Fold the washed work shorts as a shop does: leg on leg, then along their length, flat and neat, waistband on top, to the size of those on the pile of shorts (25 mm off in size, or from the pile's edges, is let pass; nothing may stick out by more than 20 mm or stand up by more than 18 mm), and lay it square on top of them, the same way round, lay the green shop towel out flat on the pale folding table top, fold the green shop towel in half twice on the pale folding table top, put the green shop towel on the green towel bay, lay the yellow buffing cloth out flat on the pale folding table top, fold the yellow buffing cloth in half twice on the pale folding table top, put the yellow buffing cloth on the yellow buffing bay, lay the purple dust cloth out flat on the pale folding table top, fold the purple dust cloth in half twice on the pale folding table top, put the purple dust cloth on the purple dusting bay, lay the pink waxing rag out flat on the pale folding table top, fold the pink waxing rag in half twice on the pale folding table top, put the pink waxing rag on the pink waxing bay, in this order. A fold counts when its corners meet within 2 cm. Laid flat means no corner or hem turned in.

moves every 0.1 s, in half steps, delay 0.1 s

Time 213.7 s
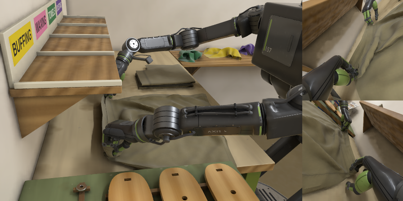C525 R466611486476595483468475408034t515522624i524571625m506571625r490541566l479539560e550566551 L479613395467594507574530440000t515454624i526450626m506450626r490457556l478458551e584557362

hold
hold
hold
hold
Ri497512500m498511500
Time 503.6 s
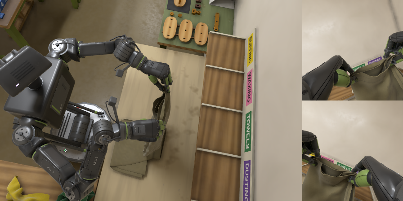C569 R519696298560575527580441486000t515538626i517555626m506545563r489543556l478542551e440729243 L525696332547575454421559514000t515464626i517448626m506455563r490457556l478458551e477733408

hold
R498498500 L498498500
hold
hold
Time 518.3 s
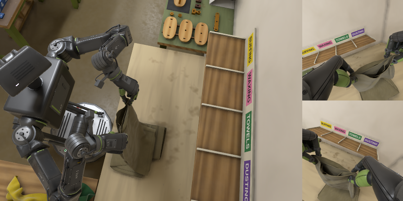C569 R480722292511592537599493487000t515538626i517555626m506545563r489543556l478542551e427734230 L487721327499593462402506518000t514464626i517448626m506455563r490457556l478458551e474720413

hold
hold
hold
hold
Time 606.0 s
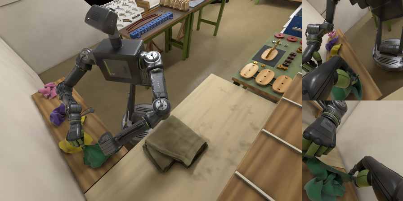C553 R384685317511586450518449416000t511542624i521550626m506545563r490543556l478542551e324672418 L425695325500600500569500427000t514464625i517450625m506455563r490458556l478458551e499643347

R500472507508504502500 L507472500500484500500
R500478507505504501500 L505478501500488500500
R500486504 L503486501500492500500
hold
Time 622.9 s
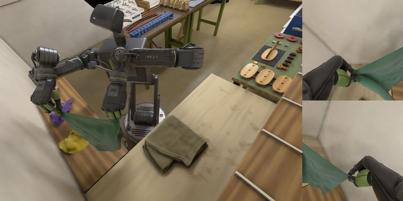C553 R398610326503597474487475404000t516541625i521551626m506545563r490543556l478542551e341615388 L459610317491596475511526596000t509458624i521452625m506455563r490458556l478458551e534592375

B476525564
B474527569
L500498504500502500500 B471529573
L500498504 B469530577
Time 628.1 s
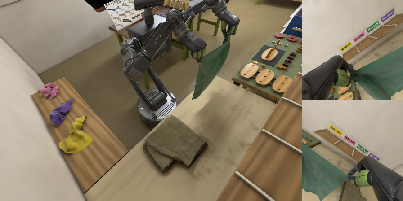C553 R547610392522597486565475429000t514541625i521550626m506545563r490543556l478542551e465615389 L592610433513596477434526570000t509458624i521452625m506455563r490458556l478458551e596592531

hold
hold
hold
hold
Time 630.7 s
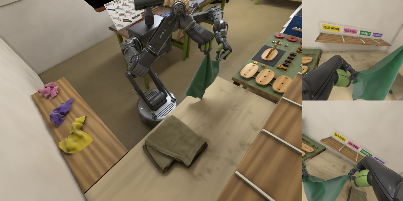C553 R556603398528596492568474431000t513541625i521550626m506545563r490543556l478542551e472612392 L586642427449564443428505569000t509458624i521452625m506455563r490458556l478458551e606624546

R504490507 L492536495486502523500
R503492505501498497500 L492528498490502518500
R502492503 L493522500492502514500
L496510500495500508500
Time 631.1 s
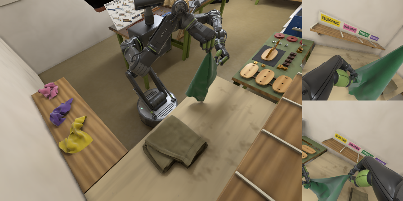C553 R558602399530595494568474432000t513541625i521550625m506545563r490543556l478542551e474611392 L584649426439549438429501571000t509458624i521452625m506455563r490458556l478458551e606631549

hold
hold
hold
hold
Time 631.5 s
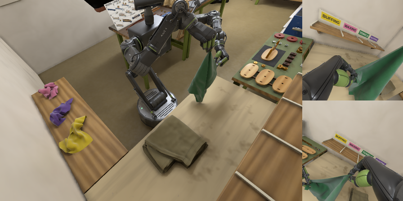C553 R558601400530595494568474432000t513541625i521550625m506545563r490543556l478542551e474611393 L584650426438547437429500570000t509458624i521452625m506455563r490458556l478458551e606632549

hold
L496498498
R496498500
hold
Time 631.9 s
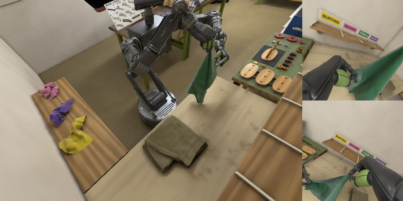C553 R558601400530595494568474432000t513541625i521550625m506545563r490543556l478542551e474611393 L584650426438547437429500571000t509458624i521452625m506455563r490458556l478458551e606632549

hold
hold
hold
L500498504498500501500
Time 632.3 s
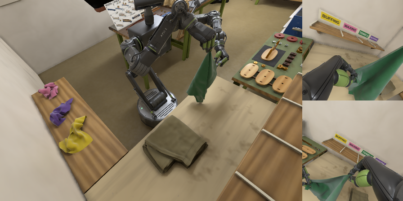C553 R558601399530595494568474432000t513541625i521550625m506545563r490543556l478542551e474611392 L584650426438547437429500570000t509458624i521452625m506455563r490458556l478458551e606632549

L502498508497500502500t507494498i498508497m500500501r500500501l500500501
L505500509496500505500t506510501i497492501m500501505r500501502l501501504
L508502509494500506500t506525501i497471502m500499507r500502505l501502507
L511504514492500507500t507527501i496469502m500501509r500502508l500501504
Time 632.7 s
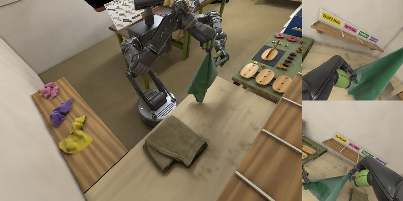C553 R558601399530595494568474432000t513541625i521550625m506545563r490543556l478542551e474611392 L585650427437544436429500570000t510464624i519451625m506456566r490458558l479459554e606633550

L510506517492500507500t503521499i496474498m500501507
L509508518492500507500t501509499i498487498r500500504l500500502
L507512519492500507500i499495499r500500502l500500502
L507514519492502510500i500499500
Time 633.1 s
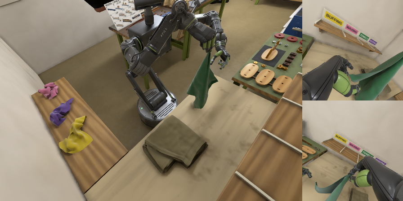C553 R558601399530595494568474432000t513541625i521550625m506545563r490543556l478542551e474611392 L588652430435537434429500570035t515488624i515419625m506457574r490460565l478460558e605635555

L506514518492500510500l500501501
L505516516492500507500t500499500
L502516515494500506500
L503514512496500505500
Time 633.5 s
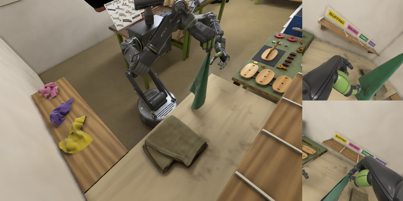C553 R558601399530595494568474432000t513541625i521550625m506545563r490543556l478542551e474611392 L590656434432528432429500571035t515488624i515419625m506457574r490460566l478461559e603640560

L501510509497500502500
hold
L497498502498500501500
hold
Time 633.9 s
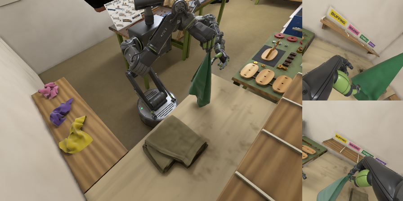C553 R558601400530595494568474432000t513542625i521550625m506545563r490543556l478542551e474611392 L590657436432526432429500571035t515488624i515419625m506457574r490460566l478461559e603643561

hold
hold
hold
hold
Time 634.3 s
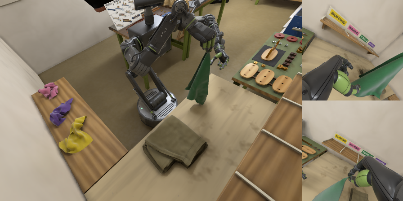C553 R558601400530595494568474432000t513542625i521550625m506545563r490543556l478542551e474611392 L590657436432526432429500571035t515488624i515419625m506457574r490460566l478461559e602643561

hold
hold
hold
hold
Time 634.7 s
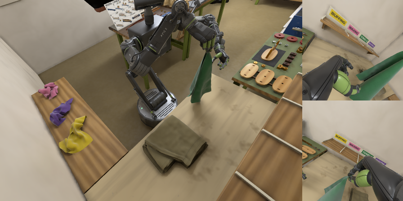C553 R558601400530595494568474432000t513542625i521550625m506545563r490543556l478542551e474611392 L590657436432526432429500571035t515488624i515419625m506457574r490460566l478461559e602643561

hold
hold
hold
hold
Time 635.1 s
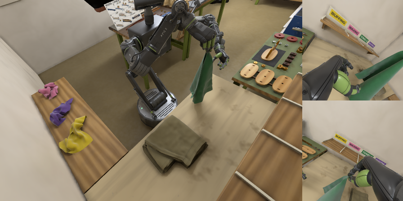C553 R558601399530595494568474432000t513542625i521550625m506545563r490543556l478542551e474611392 L590657436432526432429500571035t515488624i515419625m506457574r490460566l478461559e602643561

hold
hold
hold
hold
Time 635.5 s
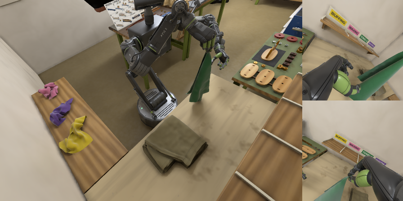C553 R558601399530595494568474432000t513542625i521550625m506545563r490543556l478542551e474611392 L590657436432526432429500571035t515488624i515419625m506457574r490460566l478461559e602643561

hold
hold
hold
hold
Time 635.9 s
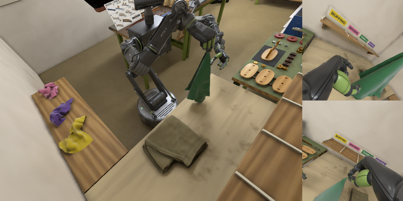C553 R558601399530595494568474432000t513542625i521550625m506545563r490543556l478542551e474611392 L590657436432526432429500571035t515488624i515419625m506457574r490460566l478461559e602643561

hold
hold
hold
hold
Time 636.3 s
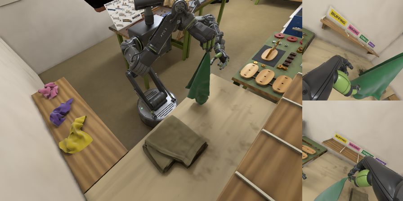C553 R558601399530595494568474432000t513542625i521550625m506545563r490543556l478542551e474611392 L590657436432526432429500571035t515488624i515419625m506457574r490460566l478461559e602643561

hold
hold
hold
hold
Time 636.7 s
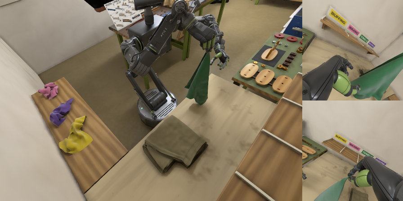C553 R558601399530595494568474432000t513542625i521550625m506545563r490543556l478542551e474611392 L590657436432526432429500571035t515488624i515419625m506457574r490460566l478461559e602643561

hold
hold
hold
hold
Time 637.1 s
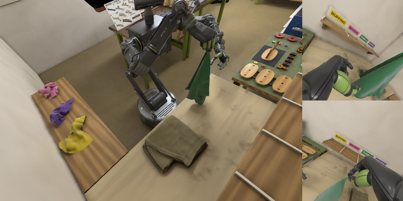C553 R558601399530595494568474432000t513542625i521550625m506545563r490543556l478542551e474611392 L590657436432526432429500571035t515488624i515419625m506457574r490460566l478461559e602643561

hold
hold
hold
hold
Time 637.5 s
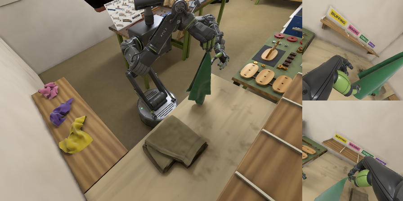C553 R558601399530595494568474432000t513542625i521550625m506545563r490543556l478542551e474611392 L590657436432526432429500571035t515488624i515419625m506457574r490460566l478461559e602643561

hold
hold
hold
hold
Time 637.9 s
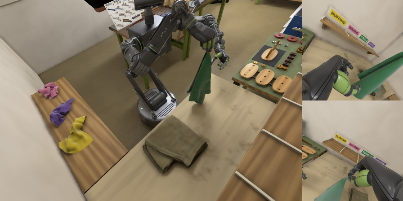C553 R558601399530595494568474432000t513542625i521550625m506545563r490543556l478542551e474611392 L590657436432526432429500571035t515488624i515419625m506457574r490460566l478461559e602643561

hold
hold
hold
hold
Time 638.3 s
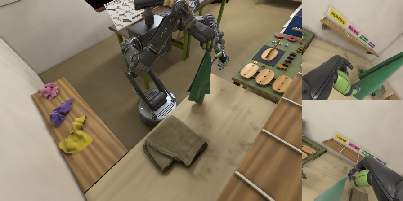C553 R558601399530595494568474432000t513542625i521550625m506545563r490543556l478542551e474611392 L590657436432526432429500571035t515488624i515419625m506457574r490460566l478461559e602643561

hold
hold
hold
hold
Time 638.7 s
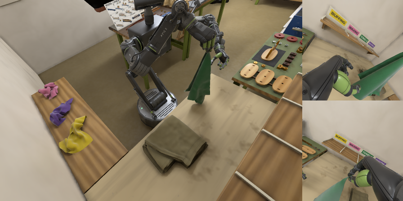C553 R558601399530595494568474432000t513542625i521550625m506545563r490543556l478542551e474611392 L590657436432526432429500571035t515488624i515419625m506457574r490460566l478461559e602643561

hold
hold
hold
hold
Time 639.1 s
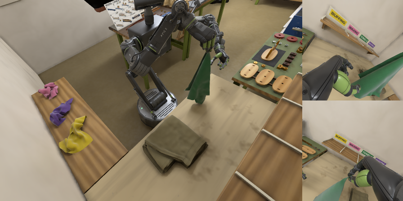C553 R558601399530595494568474432000t513542625i521550625m506545563r490543556l478542551e474611392 L590657436432526432429500571035t515488624i515419625m506457574r490460566l478461559e602643561

hold
hold
hold
hold
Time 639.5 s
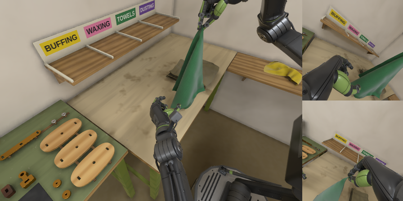C547 R544555388469595501422474556000t513542625i521550625m506545563r490543556l478542551e626565408 L518611347557526578581500442035t515488624i515419625m506457574r490460566l478461559e526597221

hold
hold
hold
hold
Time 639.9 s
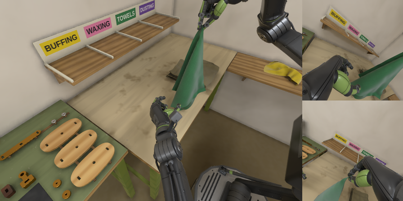C547 R544555388469595501422474556000t513542625i521550625m506545563r490543556l478542551e626565408 L518611347557526578581500442035t515488624i515419625m506457574r490460566l478461559e526597221

hold
hold
hold
hold
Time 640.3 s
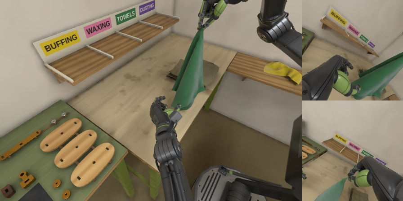C547 R544555388469595501422474556000t513542625i521550625m506545563r490543556l478542551e626565408 L518611347557526578581500442035t515488624i515419625m506457574r490460566l478461559e526597221

hold
hold
hold
hold
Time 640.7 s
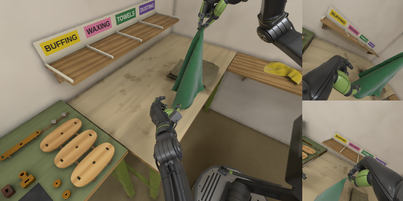C547 R544555388469595501422474556000t513542625i521550625m506545563r490543556l478542551e626565408 L518611347557526578581500442035t515488624i515419625m506457574r490460566l478461559e526597221

hold
hold
hold
hold
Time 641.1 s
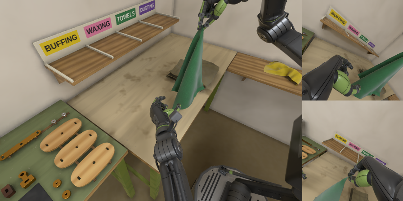C547 R544555388469595501422474556000t513542625i521550625m506545563r490543556l478542551e626565408 L518611347557526578581500442035t515488624i515419625m506457574r490460566l478461559e526597221

hold
hold
hold
hold
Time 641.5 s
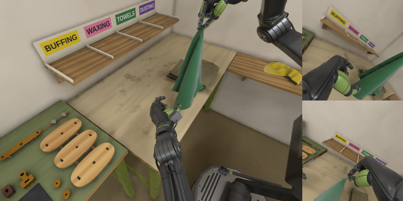C547 R544555388469595501422474556000t513542625i521550625m506545563r490543556l478542551e626565408 L518611347557526578581500442035t515488624i515419625m506457574r490460566l478461559e526597221

hold
hold
hold
hold
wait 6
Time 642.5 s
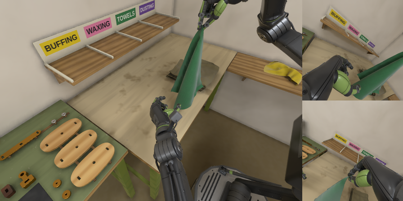C547 R544555388469595501422474556000t513542625i521550625m506545563r490543556l478542551e626565408 L518611347557526578581500442035t515488624i515419625m506457574r490460566l478461559e526597221

hold
hold
hold
hold
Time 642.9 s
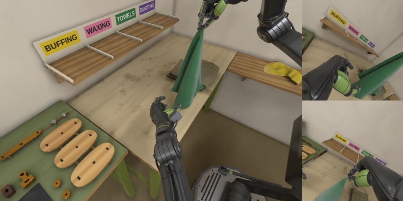C547 R544555388469595501422474556000t513542625i521550625m506545563r490543556l478542551e626565408 L518611347557526578581500442035t515488624i515419625m506457574r490460566l478461559e526597221

hold
hold
hold
hold
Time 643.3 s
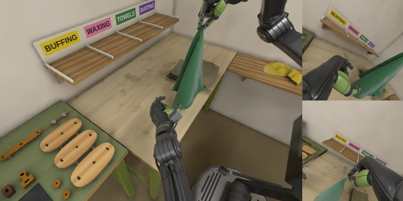C547 R544555388469595501422474556000t513542625i521550625m506545563r490543556l478542551e626565408 L518611347557526578581500442035t515488624i515419625m506457574r490460566l478461559e526597221

hold
hold
hold
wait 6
L494506511500504500500
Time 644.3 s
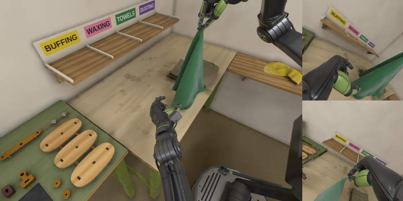C547 R544555388469595501422474556000t513542625i521550625m506545563r490543556l478542551e626565408 L518611347557526578581500442035t515488624i515419625m506457574r490460566l478461559e526597221

L484514524500510500500
L471524535502516499500
L459528542504520499500
L456534547503524497500
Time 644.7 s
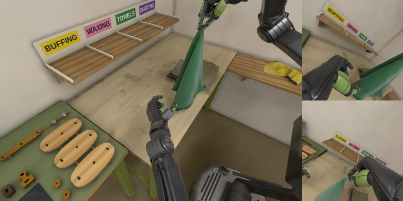C547 R545555388469595501422474556000t513542625i521550625m506545563r490543556l478542551e626565408 L514615351562525574577500436035t515488624i515419625m506457574r490460566l478461559e526606227

L457534549504524499500
L466526539504518499500
L478518526502512499500
L490506513
